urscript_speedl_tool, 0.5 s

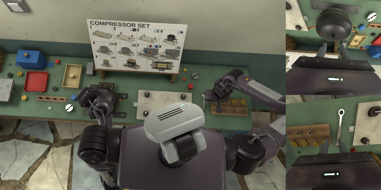R 363 1261 390, 0 100 0, -100 0 6, 32. L -210 1128 393, 3 91 41, -100 0 6, 44. Base. Camera 1339, 0 95 32, 100 0 0

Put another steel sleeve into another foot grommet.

speedl(in_tool([0.043, -0.154, 0.015, 0.00, 0.02, 0.00]), a=5) # right
rq_move(199) # right
speedl(in_tool([0.000, -0.001, 0.000, 0.00, 0.00, 0.00]), a=5) # left
rq_move(152) # left
set_base([0.000, 0.000, 0.000])
